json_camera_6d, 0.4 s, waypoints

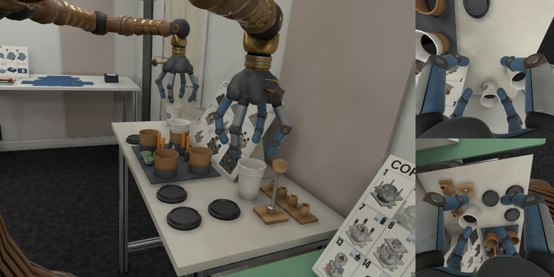R 97 12 745, -8 94 33, -87 -23 44, 101, tips 0 -60 179, 60 0 178, 0 60 179, -60 0 178. L -137 -184 1338, -8 94 32, -97 -15 20, 102, tips 0 61 179, 60 0 179, 0 -61 179, -60 0 179. Base. Camera 453, 9 -94 -33
{"right": {"position": [0.097, 0.012, 0.745], "rotation": [-0.485, 0.252, -0.837, -0.871, -0.227, 0.436], "gripper": 0.101, "thumb": [0.000, -0.060, 0.179], "index": [0.060, 0.000, 0.178], "middle": [0.000, 0.060, 0.179], "ring": [-0.060, 0.000, 0.178]}, "left": {"position": [-0.137, -0.184, 1.338], "rotation": [-0.239, 0.291, -0.926, -0.967, -0.153, 0.202], "gripper": 0.102, "thumb": [0.000, 0.061, 0.179], "index": [0.060, 0.000, 0.179], "middle": [0.000, -0.061, 0.179], "ring": [-0.060, 0.000, 0.179]}, "base": [0.000, 0.000, 0.000]}

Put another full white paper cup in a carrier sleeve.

{"right": {"position": [0.097, 0.010, 0.745], "rotation": [-0.485, 0.251, -0.838, -0.871, -0.226, 0.436], "gripper": 0.101, "thumb": [0.000, -0.061, 0.179], "index": [0.060, 0.000, 0.178], "middle": [0.000, 0.060, 0.179], "ring": [-0.061, 0.000, 0.178]}, "left": {"position": [-0.162, -0.213, 1.469], "rotation": [-0.237, 0.296, -0.925, -0.968, -0.155, 0.198], "gripper": 0.102, "thumb": [0.000, 0.061, 0.179], "index": [0.060, 0.000, 0.179], "middle": [0.000, -0.060, 0.179], "ring": [-0.060, -0.001, 0.179]}, "base": [0.000, 0.000, 0.000]}
